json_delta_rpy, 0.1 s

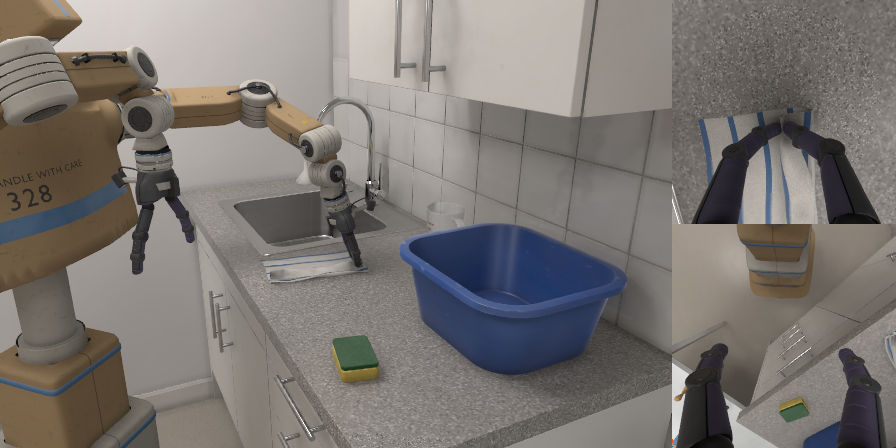R 281 38 197, 0 0 -100, 0 100 0, 126, tips 0 -74 146, 0 74 147. L 483 487 23, 24 17 -96, 57 -82 0, 0, tips 0 6 147, 0 -9 147. Camera 892 -703 567, -34 88 -34, 93 36 -1

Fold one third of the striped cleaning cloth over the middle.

{"left": {"position": {"x": 0.0, "y": 0.8, "z": -0.1}}}
